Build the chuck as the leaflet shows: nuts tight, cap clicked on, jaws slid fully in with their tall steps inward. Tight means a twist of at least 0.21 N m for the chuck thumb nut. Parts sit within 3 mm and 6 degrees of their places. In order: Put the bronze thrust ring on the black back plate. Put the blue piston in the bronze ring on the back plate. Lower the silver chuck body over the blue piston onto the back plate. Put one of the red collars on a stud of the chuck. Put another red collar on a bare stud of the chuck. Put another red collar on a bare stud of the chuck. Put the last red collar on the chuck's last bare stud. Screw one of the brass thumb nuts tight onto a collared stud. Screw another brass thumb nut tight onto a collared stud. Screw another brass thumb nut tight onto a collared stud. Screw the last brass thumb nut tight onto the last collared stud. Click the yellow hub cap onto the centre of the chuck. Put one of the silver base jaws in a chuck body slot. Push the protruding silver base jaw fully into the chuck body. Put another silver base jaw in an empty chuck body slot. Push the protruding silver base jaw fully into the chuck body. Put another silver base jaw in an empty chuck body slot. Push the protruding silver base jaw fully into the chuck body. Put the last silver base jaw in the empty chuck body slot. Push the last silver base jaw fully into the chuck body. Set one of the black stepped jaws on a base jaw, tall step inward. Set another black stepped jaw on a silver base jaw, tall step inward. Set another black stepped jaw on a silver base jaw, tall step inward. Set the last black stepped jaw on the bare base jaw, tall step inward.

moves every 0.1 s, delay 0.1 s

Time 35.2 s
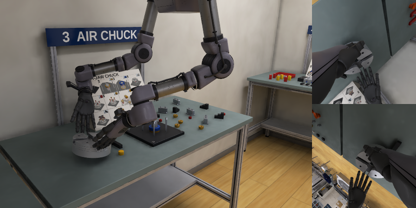C517 R430588523543485411480595475034t555604574i530643597m505663589r479653583l456622586e489537590 L451588495426484566530405511031t555396574i530357597m505343597r479352592l456380589e563534496

R506463493m500478525r502487518 L494461508505500508500m500517517r502521520
R505463490m500477524r502487518 L491461507m500517517r502521520
R505468490m500478523r502486517 L491466507m500518517r502519518
R505478490491499495500m500477524r502485518 L491476507m500518517r502520518
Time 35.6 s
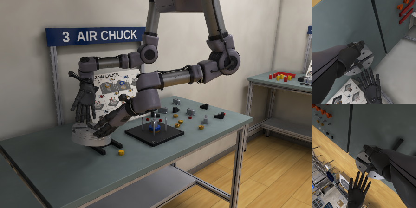C517 R430576524543485411478594474032t555604574i530643597m505660593r479651588l456622586e494538592 L452576496426485566531406514030t555396574i530357597m505345600r480354596l456380588e568532500

R504491493m500491509r501495506 L492488506m500512511r501513511
Rm500507494r500504497 Lm500494495r499490491
Rm500510492r499506494 Lm500487488r498484486
Rm500509491 Lm500488488r499486488
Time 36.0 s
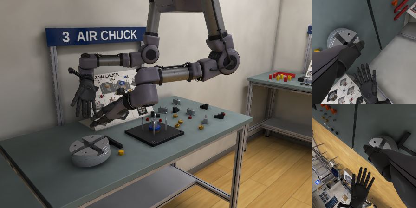C517 R432572522543477412482593467024t555604574i530643597m505643612r480640602l456622586e495538592 L450572498427478565536407509023t555396574i530357597m505360614r481369610l456380588e567533499

Rm500506494r500502497 Lm500492492
hold
Lm500499499
hold
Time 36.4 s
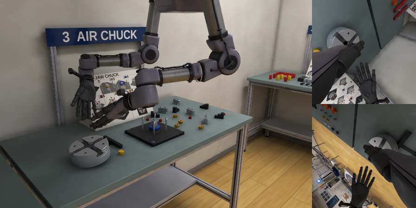C517 R432571522543476413482592466029t555604574i530643597m505653602r480644597l456622586e494538592 L450571497428476565537407508029t555396574i530357597m505347602r480355598l456380588e567533499

Lr500500499
hold
Lr500500499
Lr500501500 B501499503
Lr500501500 B502494514
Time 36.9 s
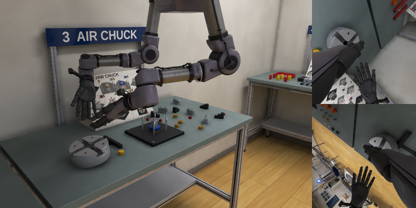C517 R432571522543476413482592466029t555604574i530643597m505653602r480644597l456622586e494538592 L450571497428476565537408508029t555396574i530357597m505347602r480358601l456380588e567533499

Lr500497495 B503486531
Ll500498497 B505478547
B507472560
L499499500 B508468569
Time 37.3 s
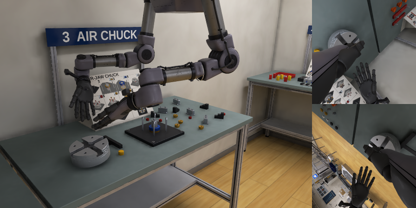C517 R431572518551476417486592465029t555604574i530643597m505653602r480644597l456622586e488538593 L452572495422477558536407511029t555396574i530357597m505347602r480359602l456380588e568533506

B509466574
B509467573
B509469569
B508472562
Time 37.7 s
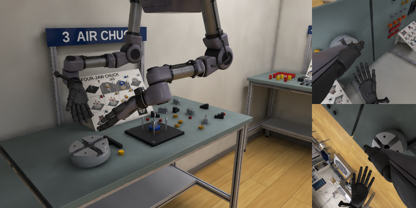C517 R431571510567476430493592462029t555604574i530643597m505653602r480644597l456622586e472538595 L456571492412477540533407519029t555396574i530357597m505347602r480358602l456380588e568533526

B506478549
B504484536
B501492519
hold
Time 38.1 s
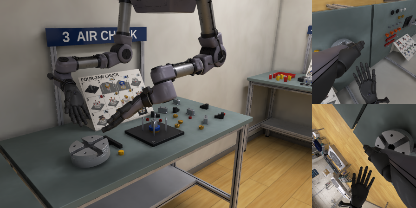C517 R432571505576476439498592462029t555604574i530643597m505653602r480644597l456622586e460538594 L459571490407476528530408523029t555396574i530357597m505347602r480358602l456380588e565533540

hold
hold
hold
hold
R494506506501503499500 L497509495502505499500
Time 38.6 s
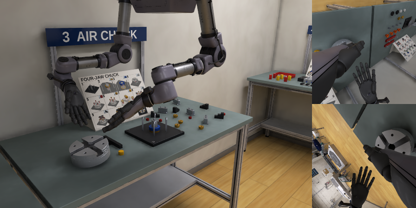C517 R433571504576476439498592462029t555604574i530643597m505653602r480644597l456622586e460538594 L459571490407476528530408523029t555396574i530357597m505347602r480358601l456380588e565533541

R487512514502506498500 L494519490504510497500
R480519522504510497500 L491528483505515496500
R476523527505513497500 L490532482505517495500
R474527530505514496500 L491529482505516495500
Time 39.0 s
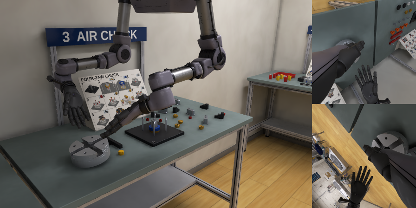C517 R428576509570476433498593464029t555604574i530643597m505653602r480644597l456622586e457538600 L458578487410477538530406515029t555396574i530357597m505347602r480358601l456380588e562536530

R474526528505513496500 L492522487504512496500
R479521523504511497500 L496513493502507497500
R485515517503508498500
R492508509502505499500
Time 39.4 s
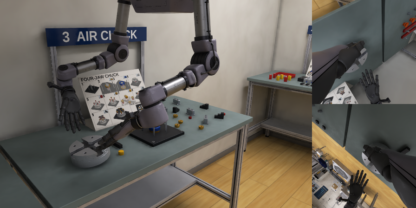C517 R417586519556478420497596471029t555604574i530643597m505653602r480644597l456622586e453538610 L455587482417479552527404504029t555396574i530357597m505347602r480358601l456380588e552538515

R497503503501502499500
hold
hold
hold
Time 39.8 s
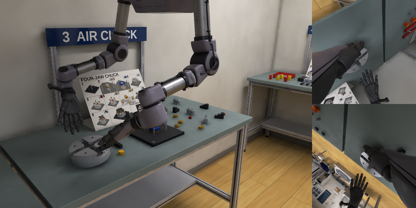C517 R415588522552479418497596473029t555604574i530643597m505653602r480644597l456622586e453537612 L455588482417480552526404504029t555396574i530357597m505347602r480358601l456380588e552538515

hold
R502508499 L499509502
R504517498 L497518503501500500500
R504522498 L496522504
R504522497 L495522505r500501500
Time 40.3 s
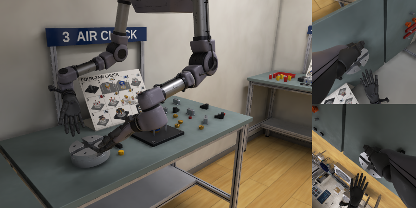C517 R416591521552478417497596473029t555604574i530643597m505653602r480644597l456622586e452537610 L454591483417479552526404504029t555396574i530357597m505347602r480358601l456379588e550538514

R506516495 L494516507r500497496
R508509492 L493510509
R509504491 L492504509
R509501491 L490501509
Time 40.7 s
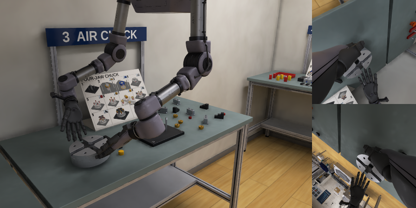C517 R418598519552478418497596473029t555604574i530643597m505653602r480644597l456622586e451537605 L452598485417479552527404503029t555396574i530357597m505347602r480359602l456379587e545538514

R510500490 L489499510
R511498489m500500499 L487498514r500498497
R515498486r500500501 L486498517
R517498485m500498502r500500501 L485498519r500500499l500500499
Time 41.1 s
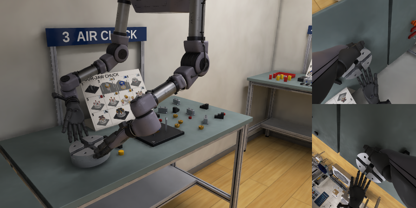C517 R421598516553482417495597475030t555604574i530643597m505655600r480646596l456622586e455538603 L449598487417483553524403506030t555396574i530357597m505346600r480355597l456379587e543538517

R515499487m500499502 L487499517505500505500r500500499
Rr500497504 Lm500502503r500504503
R512502492492500494500m500497505r500497504 L491501514r500501500l500500499
R512502493m500495506 Lm500504505r500504502l499497496
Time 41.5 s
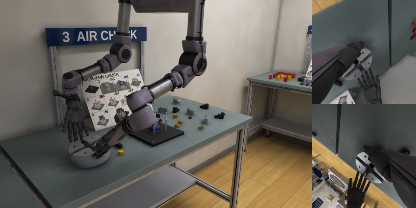C517 R422598514553489416491598481031t555604574i530643597m505658597r480648594l456622586e459538602 L447598489416490554519402511031t555396574i530357597m505343598r480354597l457381590e541539521

Rm500493508 Lm500505506r500501499
R512501493m500493508 L492501514m500506507
R512497492m500493508r500497503 L492498514r500504502
R512494492m500493508 L492495513m500507509r500503503
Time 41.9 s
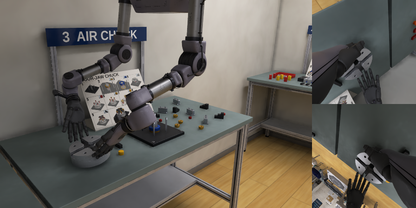C517 R422598514553490416490598481031t555604574i530643597m505657598r480647595l456622586e459538602 L447598489416490554518402510031t555396574i530357597m505343597r480353593l456381589e541539521

R511491492 L492492512
R510489492r501494508 L492490511m500510513r501505507
R508488492m500489513r501491511 L492488510m500510513r501507509
R507488491m500488515r501488514 L491487508m500512516r501508512
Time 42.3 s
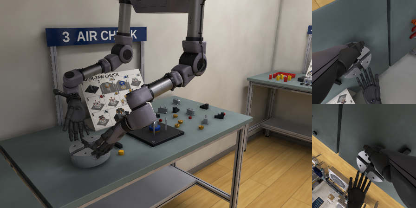C517 R423596514553487416491597479033t555604574i530643597m505660592r479651589l456622586e460539603 L446596490416488553520403510033t555396574i530357597m505339591r479349587l456380589e542539522

R506489491m500486518r501488514 Lm500514517r501510514
Rm500484519 L490491506m500516520r502513517
Rm500483520r502487516 Lm500517521r502514518
Rm500482521r502485519 Lm500519523r502515520
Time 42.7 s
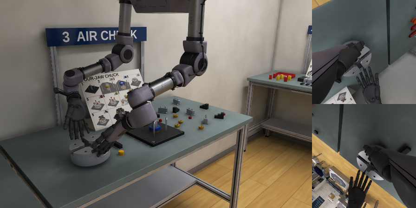C517 R423594514553487417491597479033t555604574i530643597m505661591r479653586l456622586e460539604 L447594491417487554521403509034t555396574i530357597m505338589r479346584l456380589e542539523

Rm500481521r502484519 Lm500521524r502516521
R507493490m500480522r502483520 Lm500522524r502517522
R508491492491500495500m500479523r502481521 L492491509505500509500m500523525r502518521
R510489494489500497500m500477524r502481522 L495488510504500511500m500525525r502518521
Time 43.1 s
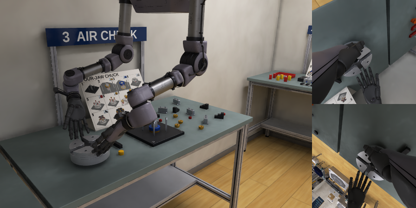C517 R423594514554487416491597479032t555604574i530643597m505660593r479652587l456622586e460539604 L447594490417488554520403509033t555396574i530357597m505340593r479348587l456380588e543539523

R512488496488500498500m500477524r502480522 L496487511503500512500m500526525r502518521
R512487496488500497500m500476523r502480521 L497487512503500512500m500524523r502519521
R512488496488500497500m500475523r502479521 L496487512503500513500m500526523r502521521
R511488496488500497500m500474523r503478521 L496488511503500513500m500526523r502521521
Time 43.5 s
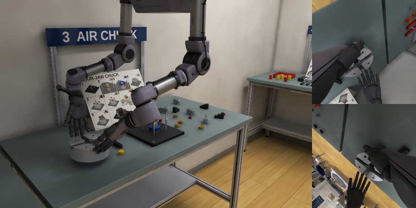C517 R425592517554487417485595474031t555604574i530643597m505657598r479649592l456622586e463539608 L449592492417487555525404515031t555396574i530357597m505343597r479350591l456380588e546539525

R511490494m500474522r503477521 L493489509m500526523r502522521
R509491490491499494500m500474522r503476521 L491491509m500526522
Rr503477520 Lm500526522r502521519
R508492488 Lm500526521
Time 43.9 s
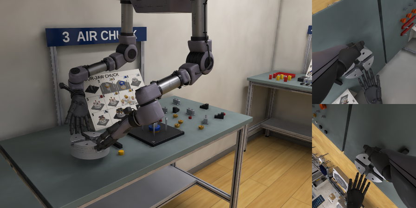C517 R425591519555487417480594472029t555604574i530643597m505653603r480645597l456622586e465538611 L452591492418486555529406519029t555396574i530357597m505346601r480354596l456380588e549538526

Lr502521518
Rm500477518 Lr502521518
R509491488m500478517 L487490508
R507484487491499491500m500479517 L486482508509501508500r502521518
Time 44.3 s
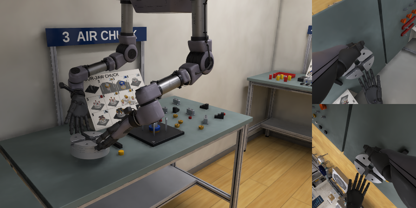C517 R425591519555487417480594472028t555604574i530643597m505652604r480644599l456622586e465538611 L452592492418486555528406519029t555396574i530357597m505347602r480355597l456380588e549538526

R506476486492499489500r502480517 L485474507509501507500
R504470485493499489500m500480516r502480516 L483469506510501506500
R504470484493499489500 L483468506510501506500m500524519
R504469484493499489500r502481516 L483468506510501506500
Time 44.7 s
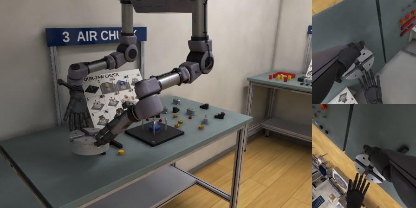C517 R424586518554487417482595474028t555604574i530643597m505652604r480644599l456622586e466538612 L451586492417488554526405518029t555396574i530357597m505348603r480355597l456380588e550538528

R504470485493498488500m500481515 L483468506510501506500
R504471486492499489500m500482515 L483469506510501506500m500523518
R504472486492499489500m500482515r502481516 L484470506510500507500
R506479486r502481516 L486479507509500508500m500522518
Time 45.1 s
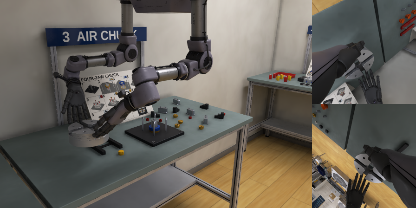C517 R423577517553487417487596477029t555604574i530643597m505652603r480644598l456622586e465538612 L449576491417490554521403515029t555396574i530357597m505348603r480356598l456380588e548538530

Rm500482515
L488491509
Rm500482515 Lm500521518
Lm500521517
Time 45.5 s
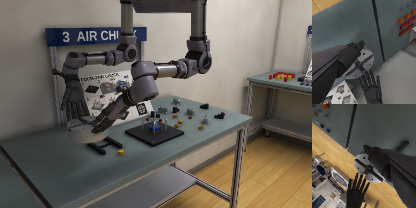C517 R422574517554487417488597477029t555604574i530643597m505653602r480645597l456622586e465538612 L448573490416491554520403514029t555396574i530357597m505348603r480355598l456379588e548538530

hold
B499501496
Lm500520517l500500499 B497504490
B495507483
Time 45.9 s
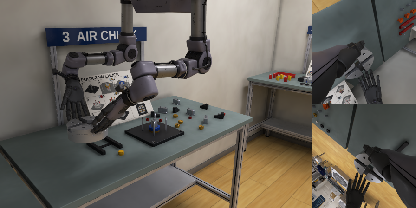C517 R422574517553487416488597477029t555604574i530643597m505653602r480645597l456622586e465538612 L448573491417491555520403514029t555396574i530357597m505348603r480355598l456379587e548538530

Rm500481517r502479518 Lm500520516 B493509476
Ll499497496 B491511470
Lm500520516 B489514462
Lm500519516 B487517456
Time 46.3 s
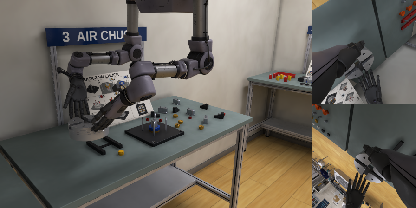C517 R423574523547487413486597478029t555604574i530643597m505653602r480645597l456622586e472538614 L447573495421491561521403513029t555396574i530357597m505348603r480355597l456381589e550538527

Rr503478518 B486519450
B484521444
B483523438
Rm500482516 B482525434
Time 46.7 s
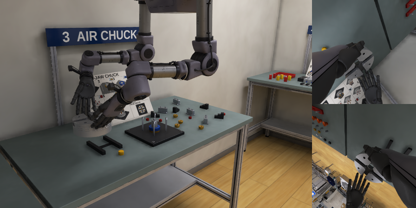C517 R427574534534487407483597480029t555604574i530643597m505653602r480645597l456622586e488538617 L447573503431491572523403509029t555396574i530357597m505347603r480355597l456380588e553538520

Rr503478518 Lm500518516 B480528429
B479529424
Rr503478519 B478531420
B478531419
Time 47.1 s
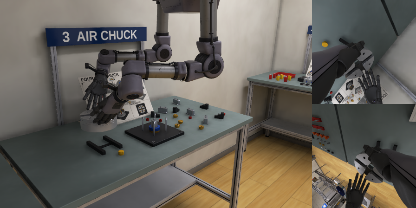C517 R436574549514487402479596484029t555604574i530643597m505653602r480645597l456622586e512538618 L448573514447491585524403504029t555396574i530357597m505347602r480355597l456380588e555538509

B477533416
B477533414
B477534413
L495492513m500518516 B476534411
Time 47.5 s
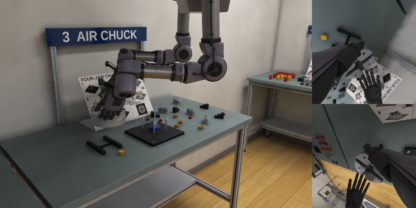C517 R451574565486487402475596490029t555604574i530643597m505653602r480645597l456622586e546538609 L453573528473490596524403497029t555396574i530357597m505347602r480355597l456380588e554538492

Rr503477520 B476534411
B476534412
B476535411
Rm500482516r503477519 Lr503522518 B477533414
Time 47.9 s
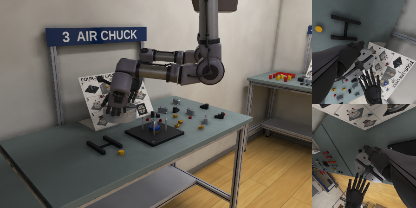C517 R466574575465487407474596496029t555604574i530643597m505653602r480645597l456622586e565538599 L460573539495490599523403492029t555396574i530357597m505347602r480355597l456380588e551538483

B477532416
B478531418
Rr503477519 B479530422
B479529425
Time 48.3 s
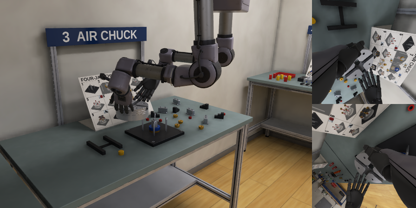C517 R485574581444487418474596502029t555604574i530643597m505653602r480645597l456622586e587538580 L470573547519490598520403487029t555396574i530357597m505347602r480355597l456380588e545538471

Rm500483516 Lr503522519 B480527430
B481526433
Rr503476519 Lr503523519 B483524438
Rm500484515 Lm500518516 B485521444
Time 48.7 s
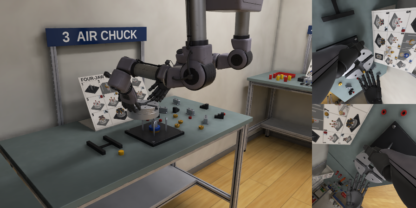C517 R501574583428487431475596507029t555604574i530643597m505653603r480645597l456622586e601538561 L480573552538490592517403483029t555396574i530357597m505347602r480354596l456380588e538538463

B486518450
B488516457
Rm500484514 B489514463
Lr503524520 B491511470
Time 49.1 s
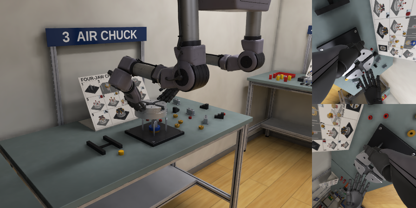C517 R513574582419487443476597511029t555604574i530643597m505653603r480644598l456622586e609538543 L487573555551491585514403481029t555396574i530357597m505347602r480355597l456380588e530538457

B493509476
Rr503477518 B495506483
B497503491
Rm500484513
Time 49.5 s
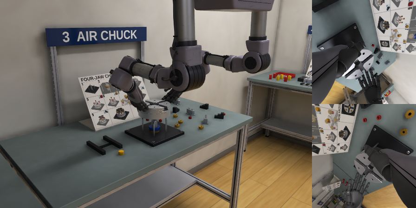C517 R517574581416487447477597512029t555604574i530643597m505653603r480644598l456622586e611538538 L490573556556491583514403480029t555396574i530357597m505347602r480355597l456379587e528538456

hold
Rm500485513 Lr503525520l500500499
Rm500483514r503477519
Rm500485514 Lm500517515l500500499
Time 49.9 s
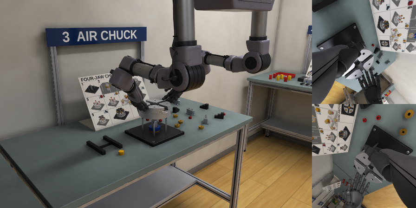C517 R517574582416487447477597512029t555604574i530643597m505653602r480645597l456622586e611538537 L490573556556490583514403480029t555396574i530357597m505347602r480355597l456380589e528538455

Rr503477519 Ll499497496
Lr503525520
Rm500483515
hold
Rm500483516r503476520
R499500501500500500500 L499500501500500500500
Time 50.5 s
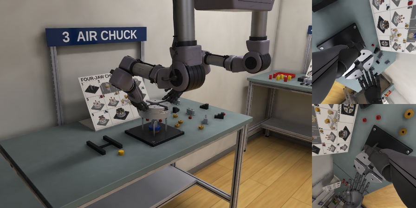C517 R517574581416487447477597512029t555604574i530643597m505653602r480645597l456622586e611538537 L490573556556491583514403480029t555396574i530357597m505347603r480355597l456380588e528538455

R499503501501500500500 L499504501501500500500m500516514
R497504499500501502500m500487511r503479515 L500507503505501497500m500513511r503522515
R498507498m500507494r499508494 L501510501506501495500m500492493r499488492
R501508499499500502500m500514487r498521484 L498510498504500497500m500485487r498478483
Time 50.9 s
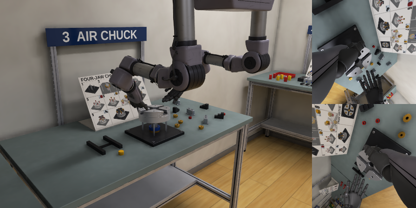C517 R517575582416491447480597515021t555604574i530643597m505637617r482622616l456622586e610538536 L490575556557492582515403480021t555396574i530357597m505363617r483380617l456380588e528538456

R501508501m500514487r498520484 L498509499r498479483
R501508501r499511489 L499509499m500493493r499490490
R501508501m500503497 L499507499m500497497
R501508501 L500508499
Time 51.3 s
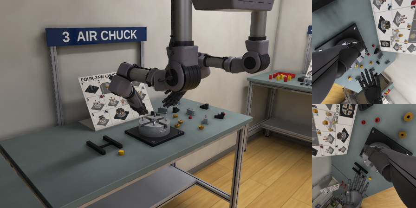C517 R517578582416489447478596515029t555604574i530643597m505652603r480643600l456622586e611538537 L489578556556488582513404476028t555396574i530357597m505348604r480357599l456380588e525538455

R501505500
L500502499
hold
hold
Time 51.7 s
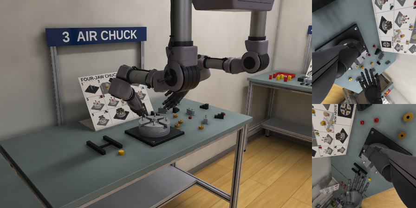C517 R517581582416489447478596515029t555604574i530643597m505653602r480645597l456622586e610538538 L489581555556487582513404476029t555396574i530357597m505346602r480356598l456380588e524538455

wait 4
L501500501
hold
hold
hold
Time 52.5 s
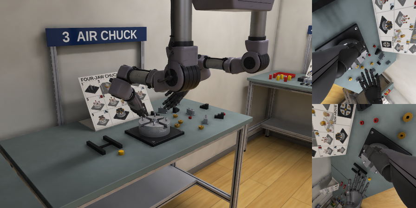C517 R517581582416489447478596515029t555604574i530643597m505653602r480645597l456622586e610538538 L489581556556488582513404476029t555396574i530357597m505346602r480356598l456380588e524538455

R501510501 L499509499
R502520502 L498519498
R502526502 L498526497
R502524502 L498525498
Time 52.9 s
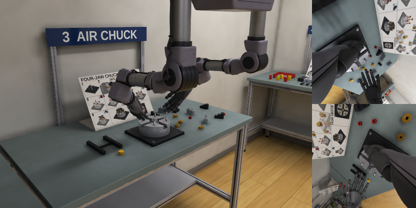C517 R518586582416488447478596514029t555604574i530643597m505653602r480645597l456622586e610538539 L489586555556487582513404476029t555396574i530357597m505346602r480356598l456380588e523538456

R502521502 L498521499
R502517502 L499517499
R501514501 L499514499
R501512500501501500500 L500511498
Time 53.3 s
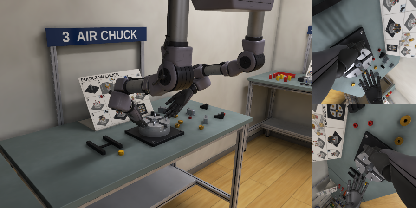C517 R518594583416488447477596514029t555604574i530643597m505653602r480645597l456622586e607538543 L488594555556487582513404476029t555396574i530357597m505346602r480356598l456379588e520539458

R504509499503500502500 L501509497501501502500
R507506499504500503500 L502507494503501504500
R510505501504500503500 L501506493504500504500l500500499
R511504503503500503500 L498504490504500504500
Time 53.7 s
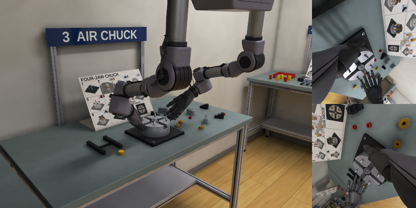C517 R520598583416488447475595518029t555604574i530643597m505653602r480645597l456622586e608538544 L489598553558487581516405473029t555396574i530357597m505346602r480356598l456379587e518539458

R514503508502499502500 L492502488l500500499
R515500513 L487499487l499497496
R516494515 L484494486
R516487515 L483488485
